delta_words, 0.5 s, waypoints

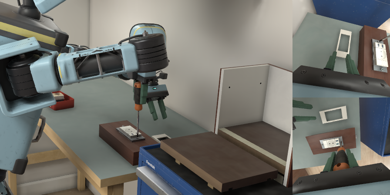R 5 522 1600, -1 100 -1, 54 0 -84, 33. L 85 642 1763, 31 77 -56, -87 0 -49, 30. Base. Camera 728, 2 31 95, 100 -5 0

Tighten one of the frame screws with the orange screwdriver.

R left 2 away 1 ccw 68 close 33 L down 1 B500500500
